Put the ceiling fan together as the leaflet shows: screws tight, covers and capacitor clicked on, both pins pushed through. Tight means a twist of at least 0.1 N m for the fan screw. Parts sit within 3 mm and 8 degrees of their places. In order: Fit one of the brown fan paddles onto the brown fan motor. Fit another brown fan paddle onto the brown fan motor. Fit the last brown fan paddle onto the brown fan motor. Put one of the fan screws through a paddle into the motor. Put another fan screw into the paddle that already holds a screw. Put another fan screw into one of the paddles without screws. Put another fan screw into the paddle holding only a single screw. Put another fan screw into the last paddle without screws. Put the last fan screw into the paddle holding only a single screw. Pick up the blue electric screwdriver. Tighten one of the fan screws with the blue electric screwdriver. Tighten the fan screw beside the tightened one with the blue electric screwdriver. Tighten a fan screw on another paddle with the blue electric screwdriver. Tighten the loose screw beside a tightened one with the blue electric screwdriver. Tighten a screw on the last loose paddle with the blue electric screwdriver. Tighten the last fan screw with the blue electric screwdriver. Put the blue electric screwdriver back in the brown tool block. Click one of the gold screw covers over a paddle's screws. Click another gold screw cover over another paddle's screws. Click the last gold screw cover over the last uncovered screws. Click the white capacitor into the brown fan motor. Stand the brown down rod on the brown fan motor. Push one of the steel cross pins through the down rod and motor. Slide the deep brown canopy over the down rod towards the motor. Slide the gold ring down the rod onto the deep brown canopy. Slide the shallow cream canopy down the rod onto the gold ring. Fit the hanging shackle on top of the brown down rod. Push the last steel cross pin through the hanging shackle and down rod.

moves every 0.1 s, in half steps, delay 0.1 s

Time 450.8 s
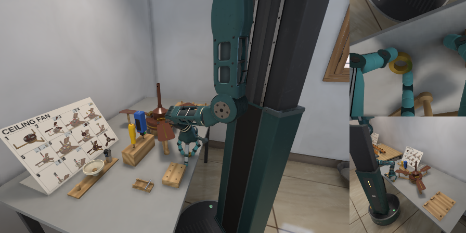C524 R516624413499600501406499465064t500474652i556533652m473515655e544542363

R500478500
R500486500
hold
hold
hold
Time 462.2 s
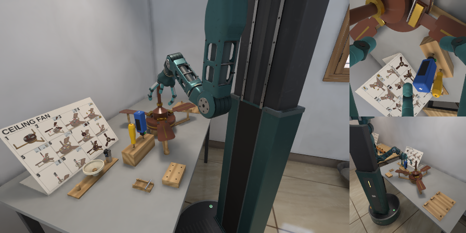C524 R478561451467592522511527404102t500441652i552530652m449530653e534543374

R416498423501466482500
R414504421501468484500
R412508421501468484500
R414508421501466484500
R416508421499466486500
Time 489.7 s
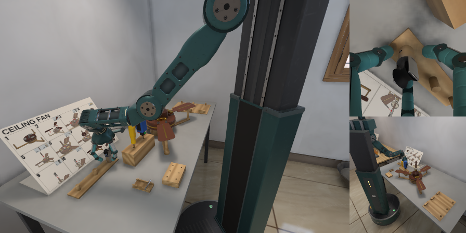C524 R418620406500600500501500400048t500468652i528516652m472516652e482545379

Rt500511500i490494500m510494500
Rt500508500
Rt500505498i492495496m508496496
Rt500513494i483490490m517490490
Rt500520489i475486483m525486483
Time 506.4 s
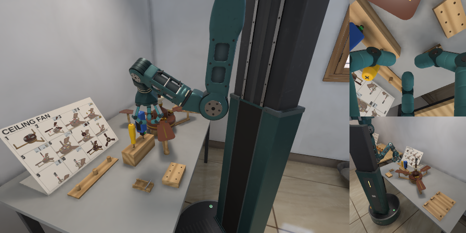C524 R473579400500600500510500401025t500474637i516509637m484509637e536543372

R495572411500494500500t500506500
R497574413498494500500t500506500
R500574418498494500500t500506500
R498578424t500501499i498499499m502499499
R495584429498494502500t500502498i496498497m505497497
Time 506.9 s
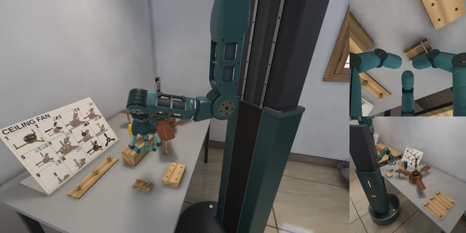C524 R472598378500600501515501401017t500482637i514508637m485508637e539543372

R492588441498494502500t500501500i501500500m501500500
R495586456
R498570474498498500500t500501501i502501501
R499548490
R500524498
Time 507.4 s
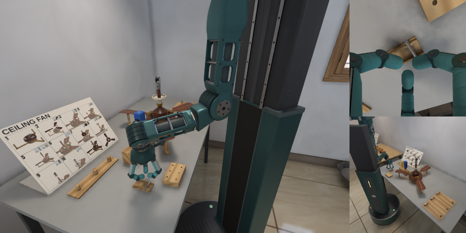C524 R471618368500600500518500402015t500483637i514508636m487508636e535543371

R500508500
hold
R500500500
hold
R502512500500498500500
R504528502
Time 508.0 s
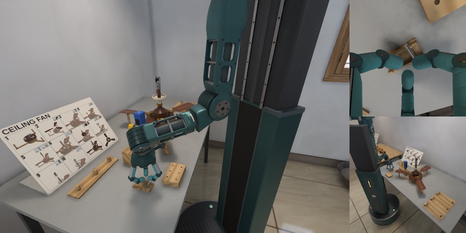C524 R471620368500600500519500402015t500484637i514508636m486508636e535543371

R506530502
R504520500
R500514500
R500512500
hold
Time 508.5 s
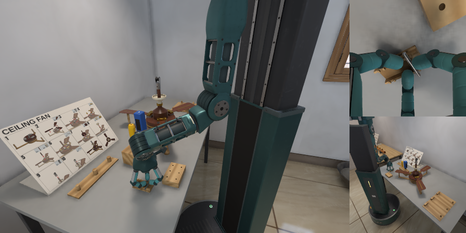C524 R472626368500600500519500402015t500484637i514508636m486508636e533543371

R500502500
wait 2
Rt500502500i499499500m501499500
Rt500505500i496498500m504498500
Rt500505500
Rt500500499i496498500m504498500
Rt500499499i499500500m504497500
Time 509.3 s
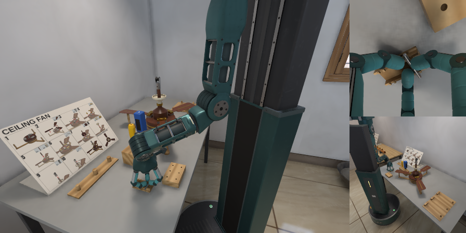C524 R472626368500600500519500402010t500486638i512507637m490506636e533543371

Rm504498500
Rt500502499i498499498m501499498
Rt500505498i494496496m504498496
Rt500508495i489494492m508495492
Rt500511493i486492489m512493490
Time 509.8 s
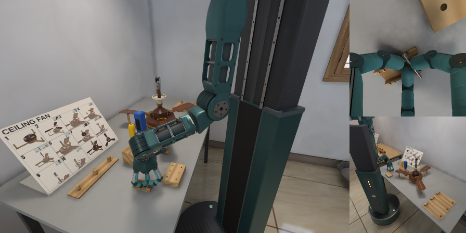C524 R472626368500600500519500402008t500486637i512507637m492505636e533543371

Rt500510493
Rm510494491
hold
R500500498500498500500m510495492
hold
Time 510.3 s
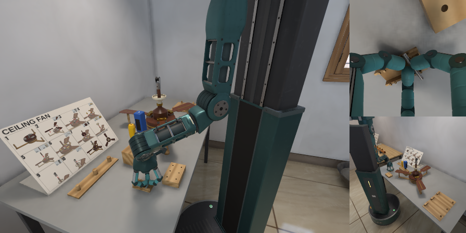C524 R472626369500600500519500402006t500487636i512507637m493504635e533543371

hold
hold
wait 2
Rm509496493
R500498498
R500496498
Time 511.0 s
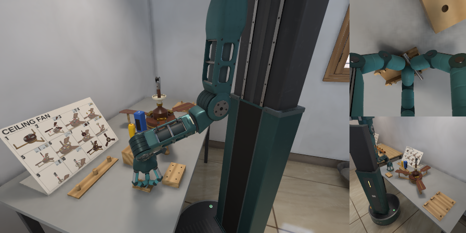C524 R472626369500600500520500402006t500487636i512507637m494504636e533543371

R500494498
R500490496
R500484496502500500500t500510492m508497493
R502478496t500505496m509495491
R502480498500500500500
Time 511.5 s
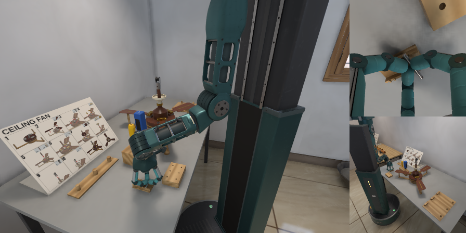C524 R472623368500600501519501402003t500491633i512507637m494504636e534543371

hold
R500498500
hold
hold
R500478500
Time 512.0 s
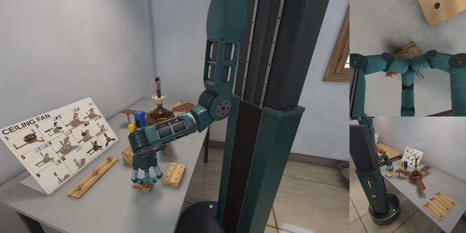C524 R472621368500600500519500402003t500491633i512507637m494504636e535543371

R500452502
R500424506500500498500
R499408514498500496500
R496400532498500494500
R494402550498500494500
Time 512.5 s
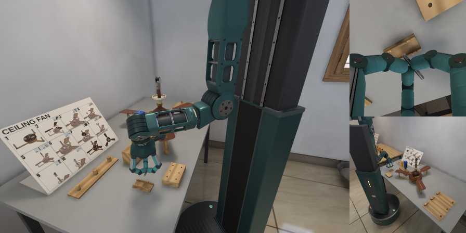C524 R472605370501600499519499402003t500491633i512507637m494504635e538543372

R495406566499500492500
R498410580499500492500
R497418588499500492500
R495426592499500492500
R493434594499500492500
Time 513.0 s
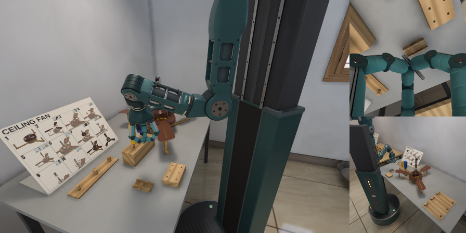C524 R471581389507600497519496402003t500492633i512507637m493504635e532543372

R493442596499502492500
R491446598499500492500
R493446598501500492500
R495446594501500492500
R495446594499500492500
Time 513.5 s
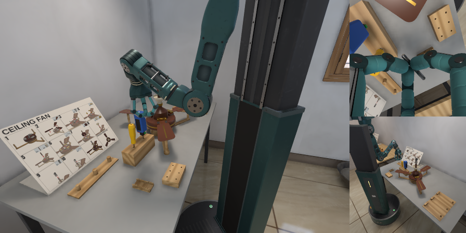C524 R470566413514599495519492402003t500492633i511507637m493504636e517541380

R497446596499500492500
R497446598498500494500
R496446600498500494500
R496444602499500492500
R498446602501500492500
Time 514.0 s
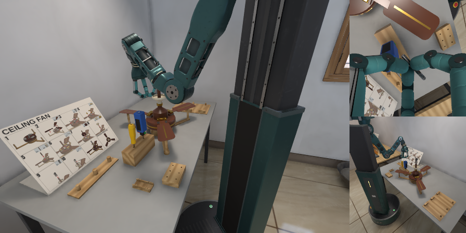C524 R469552439520598492518488402003t500492633i511507637m493504636e502532397

R497450598500500494500
R495454598498500494500
R494456602498500494500
R496458606499500492500
R500462606499500492500
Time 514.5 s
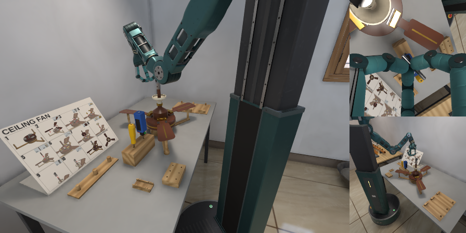C524 R468540465527596490517485403003t500492633i511507637m493504636e493517417

R502464608499500492500
R506470609501500492500
R510484605501500492500
R515504595499500492500
R527540566498500494500
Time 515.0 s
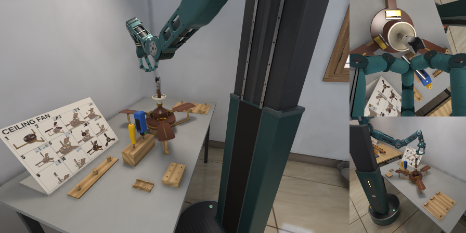C524 R470533493535593487515481403003t500492633i511507637m493504636e490494434

R540574533500500496500
R540588507t500503498
R533578492502500498500i488493491
R525562488
R519548489
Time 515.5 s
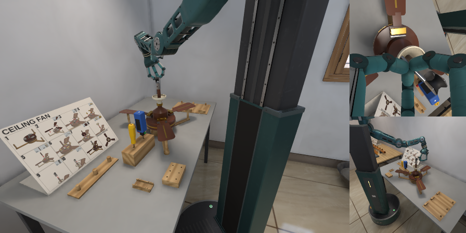C524 R479550499539591486514479403002t500492632i510506636m493504636e495500434

R512528495
R504512498
R500502500
hold
hold
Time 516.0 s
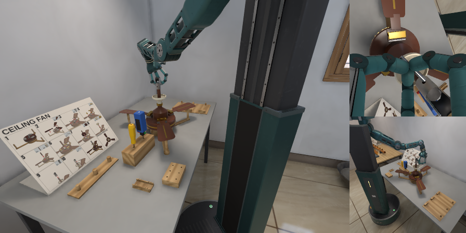C524 R481555498539591487514480403002t500492632i510506636m493504636e497503433

R500498498502500500500
R500498498506502502500
R500500498512506503500
R500500500516508503500
R500500500516508503500
R502500498516508503500
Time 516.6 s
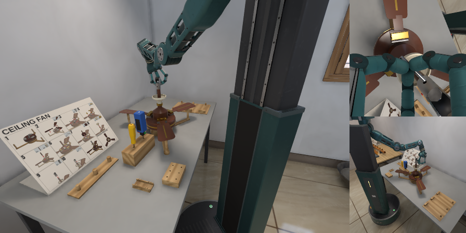C524 R481555498536593493510489401002t500492632i510506636m493504636e498509429

R502500498518508503500
R502500498518508501500
R500500498518508501500
R500500498518508503500
R500500496518508503500
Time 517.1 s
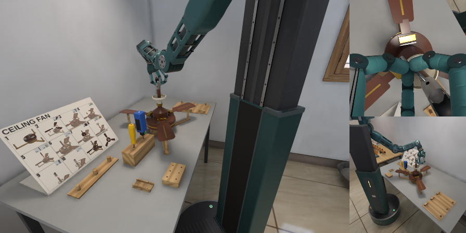C524 R481555498534594506503505400001t500492632i510506636m493504636e500516423

R502498496518508503500
R502498494518508503500
R500500494516508503500
R500500494514508503500
R500500496512506501500
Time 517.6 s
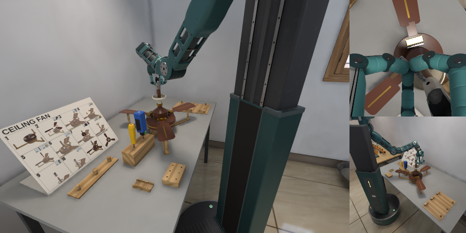C524 R481555497531593518496520402001t500492632i509505636m492504636e501521418

R500500496510504501500
R498500496506502500500
R500500498504502500500
hold
hold
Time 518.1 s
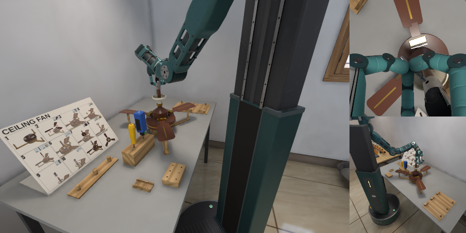C524 R481555497531592523492527404001t500492632i509505636m492504636e501523416

R500500498502502498500
R500498496506502498500
R498498494504502498500
R498500494
hold
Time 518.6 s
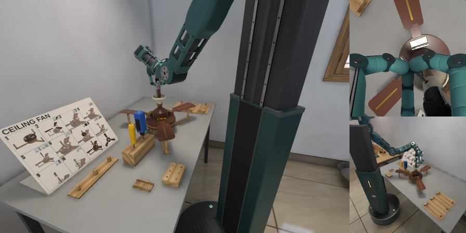C524 R481555496532591525491529405001t500492632i509505636m492504636e501523414

R500500496
hold
R498498496
hold
hold
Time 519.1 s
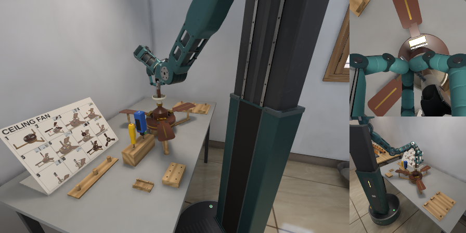C524 R481555495532591525491529405001t500492632i509505636m492504636e501523414

hold
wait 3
R500498498
hold
hold
hold
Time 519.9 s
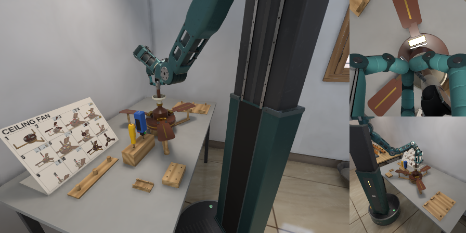C524 R481554495532591525491529405001t500492632i509505636m492504636e501524414

hold
R498500500
hold
R498500500
R500502498
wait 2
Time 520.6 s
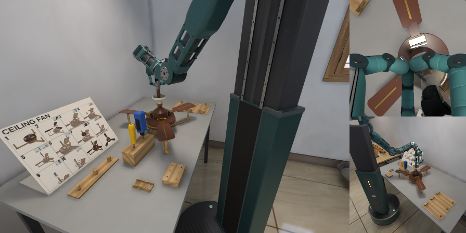C524 R481555495532591525491529405001t500492632i509505636m492504636e501524414

R502498498
hold
R500500498
R498500498
hold
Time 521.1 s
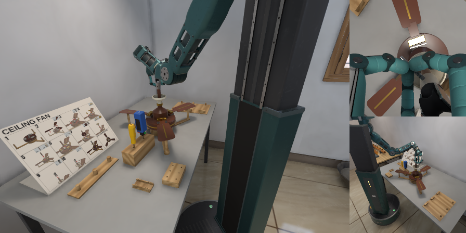C524 R481555494532591525491529405001t500492632i509505636m492504636e501524413

hold
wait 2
R498500500
R498502498
hold
R500500498
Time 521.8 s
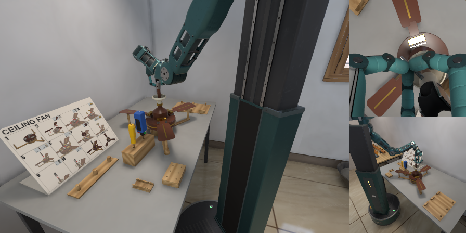C524 R480555494532591525491529405001t500492632i509505636m492504636e501524413

R500498498
R500498498
R498500496
R496500496
R496500496
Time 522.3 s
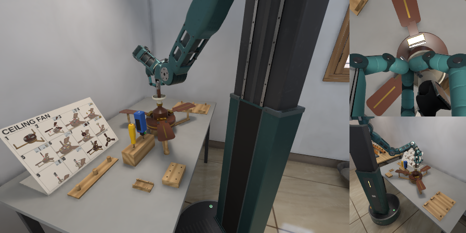C524 R480555493532591525491529405001t500492632i509505636m492504636e501524413

R498498496
hold
hold
hold
R500500498
R500500496
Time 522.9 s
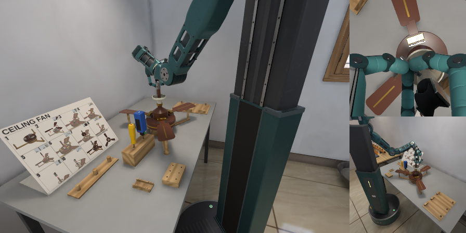C524 R480555493532591525491529405001t500492632i509505636m492504636e501524413

hold
hold
hold
Rt500502499i490494492m509495492
Rt500498501i496498496m503498496
Rt500493503i503502499m496503499
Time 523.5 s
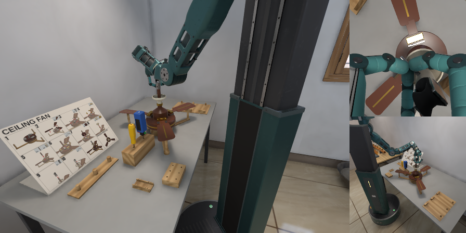C524 R480555492532591525491529405002t500492632i509505636m492504636e501524412

Rt500491504i505503501m493504501
Rt500491504i506503501m493504501
Rt500496502
Ri501501500m498501500
hold
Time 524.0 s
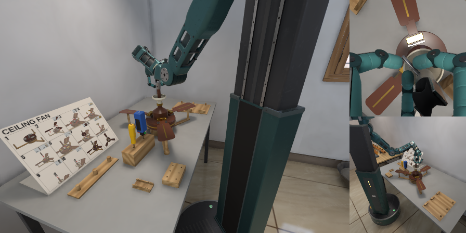C524 R480555492532591525491529405018t500483637i515509636m485509636e501524412

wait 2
R499492508
R501484516496498500500
R502484524486494499500
R502492526476490496500
R502500526468488496500
R500508524466486495500
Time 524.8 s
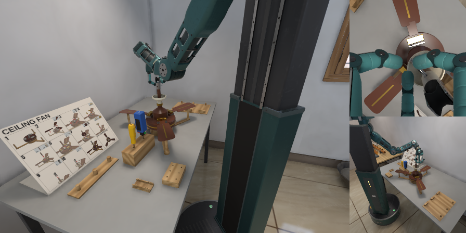C524 R480552497533593516497518402018t500483637i515509636m485509636e499517421

R500510520464486495500
R501512516464486495500
R501516514466488497500
R499522508472488498500
R498524498482492499500
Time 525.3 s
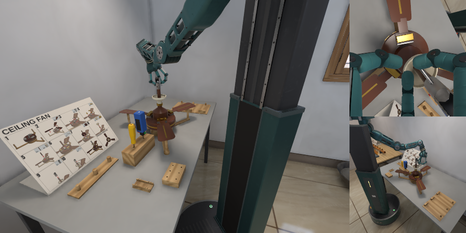C524 R480556501537592490508486401018t500483637i515509636m485509636e496500435

R497524490492496499500
R497516492
hold
hold
hold
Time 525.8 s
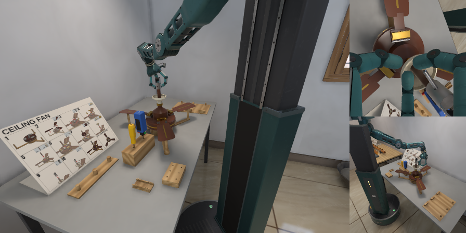C524 R480560500538591486511480403018t500483637i515509636m485509636e495498435

R496502496
R493502489
R493500485
R495498486
R497498488
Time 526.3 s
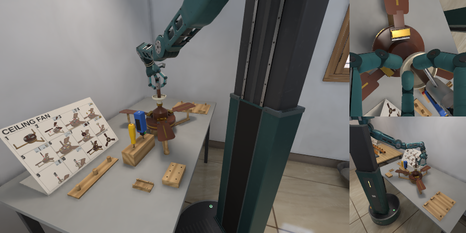C524 R479560498538591486511480403018t500483637i515509636m485509636e495501433

R497496492
R496494496
R498494498
R498496496
R498496496
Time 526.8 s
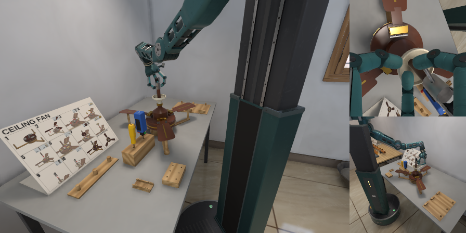C524 R478559496538592486511480403018t500483637i515509636m485509636e495503432

R498496494
R498496494
hold
hold
R500498500
